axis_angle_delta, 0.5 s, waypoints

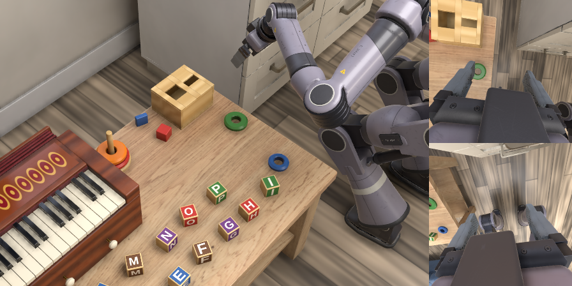R 402 30 286, 0 0 -100, 0 -100 0, 94. L 398 344 219, 43 -8 -90, -8 -100 6, 94. Camera -296 1362 1334, 39 -50 -78, -75 -66 5

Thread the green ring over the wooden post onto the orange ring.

left position: 2.1 0.6 -1.1; rotation: -0.05 -0.79 0.61 22.8
